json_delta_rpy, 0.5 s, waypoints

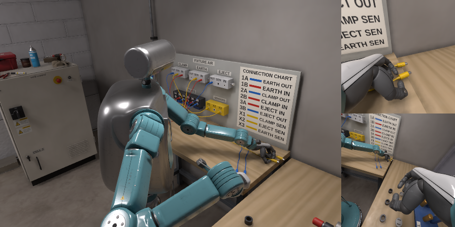R 312 -352 230, -18 39 -91, 91 42 0, 9, tips 18 30 106, 18 65 108, 6 43 74. L 687 91 -3, 37 -49 -79, -80 -60 0, 13, tips 18 -26 106, 18 -65 106, 7 -43 73. Base. Camera 119 -934 790, 3 91 -41, 100 -7 -6

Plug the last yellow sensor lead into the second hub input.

{"right": {"position": {"x": 0.2, "y": 0.1, "z": 0.0}, "thumb": {"thumb_x": 0.0, "thumb_y": -0.1, "thumb_z": 0.0}, "index": {"index_x": -0.8, "index_y": 0.5, "index_z": 0.1}, "middle": {"middle_x": -0.3, "middle_y": 0.3, "middle_z": -0.2}}, "left": {"position": {"x": 6.3, "y": -7.9, "z": 4.2}, "rotation": {"roll": 0.0, "pitch": 0.0, "yaw": 0.1}, "thumb": {"thumb_x": -0.2, "thumb_y": -0.7, "thumb_z": 1.0}, "index": {"index_x": -0.2, "index_y": -1.3, "index_z": 1.3}, "middle": {"middle_x": 0.0, "middle_y": 0.1, "middle_z": 0.6}}, "base": {"forward": 0.1, "left": 0.0, "turn_left": 0.0}}
